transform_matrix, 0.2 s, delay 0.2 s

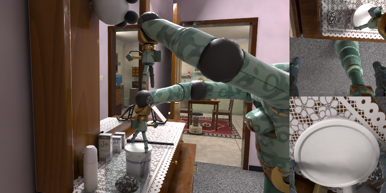R 480 84 97, 8 8 -99, -71 71 0, 83, tips 0 -55 93, 0 54 94. L 420 191 324, 0 0 -100, 0 -100 0, 83, tips 0 50 96, 0 -49 97. Camera 267 764 352, 27 -96 -10, -96 -28 1
right matrix: -0.703 -0.707 0.078 0.480 -0.703 0.707 0.077 0.084 -0.109 0.000 -0.994 0.097; gripper: 0.083; thumb: 0.000 -0.055 0.093; index: 0.000 0.054 0.094
left matrix: 1.000 0.001 -0.002 0.420 0.001 -1.000 -0.003 0.191 -0.002 0.003 -1.000 0.324; gripper: 0.083; thumb: 0.000 0.050 0.096; index: 0.000 -0.049 0.097

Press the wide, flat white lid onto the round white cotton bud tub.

right matrix: -0.703 -0.707 0.080 0.481 -0.703 0.707 0.077 0.082 -0.111 -0.002 -0.994 0.083; thumb: 0.000 -0.047 0.096; index: 0.000 0.042 0.098
left matrix: 1.000 0.001 0.000 0.420 0.001 -1.000 -0.003 0.191 0.000 0.003 -1.000 0.324
